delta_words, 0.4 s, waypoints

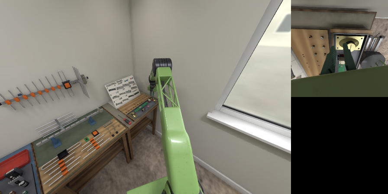R 85 709 1062, 0 100 -1, 92 0 -40, 21. Base. Camera 760, 0 56 83, 100 0 0

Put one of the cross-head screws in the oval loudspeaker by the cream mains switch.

R left 21 down 9 away 25 ccw 8 close 5
